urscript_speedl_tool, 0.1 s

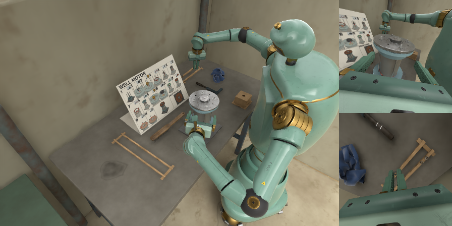R 175 872 1333, 0 100 1, -99 0 -17, 9. L 146 753 738, 27 14 95, 96 0 -27, 108. Base. Camera 952, -1 70 71, 100 1 0

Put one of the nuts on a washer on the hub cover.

speedl(in_tool([0.140, -0.043, -0.125, -0.02, -0.02, -0.62]), a=5) # right
rq_move(239) # right
speedl(in_tool([0.000, 0.000, 0.000, 0.00, 0.00, 0.00]), a=5) # left
rq_move(4) # left
set_base([0.000, 0.000, 0.00])
